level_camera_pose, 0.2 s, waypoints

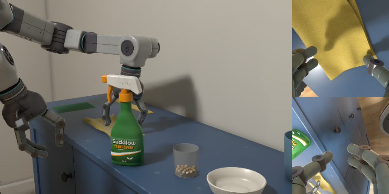R -227 315 863, 35 87 34, -90 42 -15, 24, tips 0 -21 145, 12 20 147, -12 20 146. L -77 356 1165, -18 98 2, 98 18 -13, 76, tips 0 47 146, 12 -46 147, -12 -45 147. Camera 1191, 0 23 97, 100 2 0
R443579466535587534410542485024t500500500i500500500m500500500 L481589541482598502598518487076t500500500i500500500m500500500

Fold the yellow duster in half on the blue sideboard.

R443579466535587534411542485024t500499500m500501500 L483591540483599502598517487075m500499500
